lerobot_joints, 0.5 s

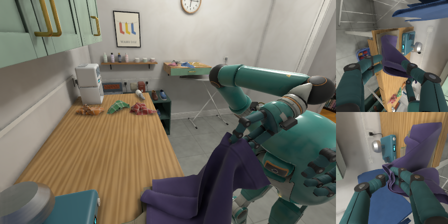R joints 156 36 -77 99 75 -108 -80, 501 36 1197, 82 -18 -54, -53 11 -84, 0, tips 0 -11 145, 12 4 147, -12 4 146. L joints 135 97 -49 136 -79 82 58, 419 179 1168, 72 -27 -64, 60 -23 77, 41, tips 0 30 145, 12 -28 146, -12 -28 146. Torso joints 372. Base. Camera 808 235 1433, -42 -79 -44, -89 45 3
{"right_j1.pos": 156.3, "right_j2.pos": 36.0, "right_j3.pos": -76.6, "right_j4.pos": 98.5, "right_j5.pos": 74.9, "right_j6.pos": -108.1, "right_j7.pos": -79.8, "right_grip.pos": 0, "right_thumb_x.pos": 0.0, "right_thumb_y.pos": -10.8, "right_thumb_z.pos": 145.4, "right_index_x.pos": 11.5, "right_index_y.pos": 3.7, "right_index_z.pos": 146.8, "right_middle_x.pos": -11.5, "right_middle_y.pos": 3.6, "right_middle_z.pos": 146.0, "left_j1.pos": 134.8, "left_j2.pos": 97.1, "left_j3.pos": -49.2, "left_j4.pos": 135.8, "left_j5.pos": -79.4, "left_j6.pos": 82.4, "left_j7.pos": 57.6, "left_grip.pos": 32, "left_thumb_x.pos": 0.0, "left_thumb_y.pos": 29.6, "left_thumb_z.pos": 145.0, "left_index_x.pos": 11.5, "left_index_y.pos": -28.4, "left_index_z.pos": 146.4, "left_middle_x.pos": -11.5, "left_middle_y.pos": -28.3, "left_middle_z.pos": 146.3, "t1.pos": 371.7, "forward.pos": 0.0, "left.pos": 0.0, "turn_left.pos": 0.0}

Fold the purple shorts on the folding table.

{"right_j1.pos": 155.8, "right_j2.pos": 36.4, "right_j3.pos": -77.0, "right_j4.pos": 97.6, "right_j5.pos": 74.0, "right_j6.pos": -107.2, "right_j7.pos": -81.0, "right_grip.pos": 0, "right_thumb_x.pos": 0.0, "right_thumb_y.pos": 17.2, "right_thumb_z.pos": 128.8, "right_index_x.pos": 11.5, "right_index_y.pos": -18.5, "right_index_z.pos": 133.7, "right_middle_x.pos": -11.5, "right_middle_y.pos": -16.6, "right_middle_z.pos": 134.2, "left_j1.pos": 134.7, "left_j2.pos": 97.1, "left_j3.pos": -49.3, "left_j4.pos": 135.7, "left_j5.pos": -79.4, "left_j6.pos": 82.3, "left_j7.pos": 57.6, "left_grip.pos": 32, "left_thumb_x.pos": 0.0, "left_thumb_y.pos": 29.4, "left_thumb_z.pos": 145.0, "left_index_x.pos": 11.5, "left_index_y.pos": -29.0, "left_index_z.pos": 146.3, "left_middle_x.pos": -11.5, "left_middle_y.pos": -28.6, "left_middle_z.pos": 146.3, "t1.pos": 371.7, "forward.pos": -8.9, "left.pos": 2.2, "turn_left.pos": 0.0}
